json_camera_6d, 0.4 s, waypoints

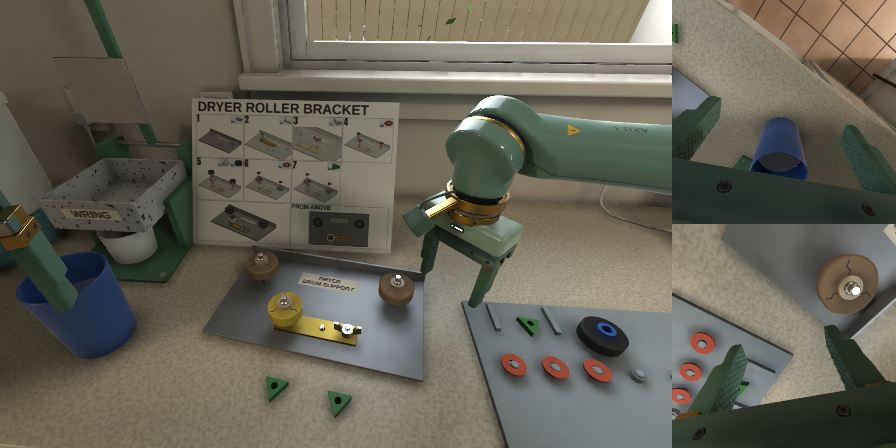R 167 82 452, 1 81 58, -63 -45 63, 72. L -293 72 251, 0 81 59, -95 18 -25, 110. Base. Head -18 36. Camera 1331, 0 -81 -59
{"right": {"position": [0.167, 0.082, 0.452], "rotation": [-0.779, 0.370, -0.506, -0.627, -0.453, 0.634], "gripper": 0.072}, "left": {"position": [-0.293, 0.072, 0.251], "rotation": [0.311, 0.560, -0.768, -0.950, 0.183, -0.252], "gripper": 0.110}, "base": [0.000, 0.000, 0.000], "head": [-0.315, 0.629]}

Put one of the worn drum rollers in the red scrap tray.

{"right": {"position": [0.109, 0.069, 0.479], "rotation": [-0.778, 0.370, -0.507, -0.628, -0.458, 0.629], "gripper": 0.072}, "left": {"position": [-0.293, 0.072, 0.251], "rotation": [0.311, 0.560, -0.768, -0.950, 0.184, -0.251], "gripper": 0.110}, "base": [0.000, 0.000, 0.000], "head": [-0.315, 0.630]}
